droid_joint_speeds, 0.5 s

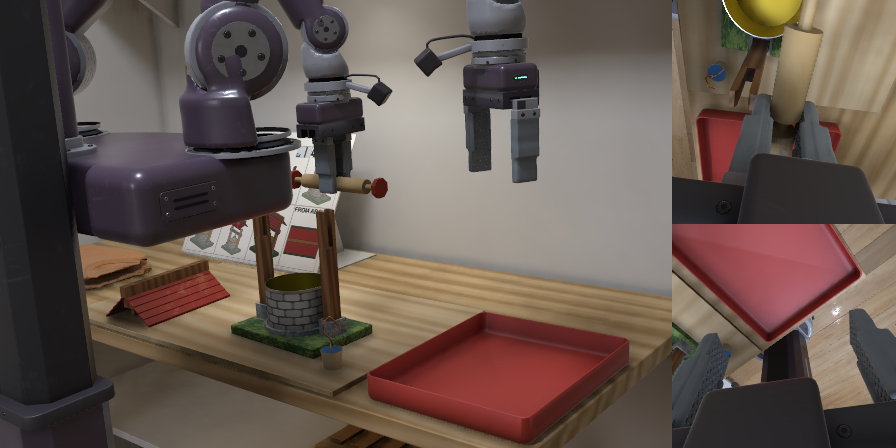R joints 36 14 13 122 0 31 -6, 311 -372 294, 0 0 -100, -49 -87 0, 94. L joints -43 35 2 112 0 30 130, 342 -73 249, 1 0 -100, 100 -5 1, 20. Torso joints 830. Base. Camera -570 -891 460, 72 65 -22, 66 -75 -7

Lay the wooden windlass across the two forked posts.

[0.00, 0.00, 0.00, 0.00, 0.00, 0.00, -0.01, 0.00, 0.00, 0.00, 0.01, 0.01, 0.00, -0.02, 0.00, 1.00, 0.000, 0.000, 0.000, 0.000]
